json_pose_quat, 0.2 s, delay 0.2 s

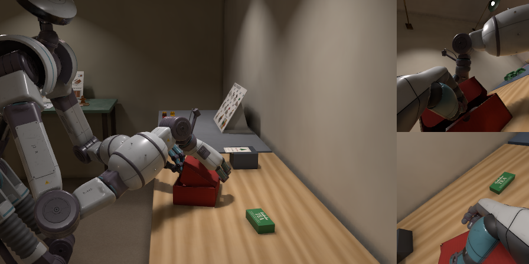R 716 -148 106, 25 75 -61, 68 -58 -44, 78, tips 24 8 153, 30 109 154, 6 105 154. L 591 -135 95, 59 -57 -57, -41 40 -82, 0, tips 20 -56 151, 26 -67 155, 7 -55 150. Base. Camera 499 -1501 566, 11 97 -23, 99 -12 0
{"right": {"position": [0.716, -0.148, 0.106], "rotation": [0.352, -0.849, -0.290, -0.266], "gripper": 0.078, "thumb": [0.024, 0.008, 0.153], "index": [0.030, 0.109, 0.154], "middle": [0.006, 0.105, 0.154]}, "left": {"position": [0.591, -0.135, 0.095], "rotation": [0.182, -0.347, 0.817, -0.424], "gripper": 0.000, "thumb": [0.020, -0.056, 0.151], "index": [0.026, -0.067, 0.155], "middle": [0.007, -0.055, 0.150]}, "base": [0.000, 0.000, 0.000]}

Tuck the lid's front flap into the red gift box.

{"right": {"position": [0.711, -0.147, 0.099], "rotation": [0.313, -0.834, -0.320, -0.323], "gripper": 0.081, "thumb": [0.018, 0.008, 0.153], "middle": [0.006, 0.109, 0.154]}, "left": {"position": [0.579, -0.133, 0.095], "thumb": [0.025, -0.078, 0.141], "index": [0.028, -0.046, 0.146]}}
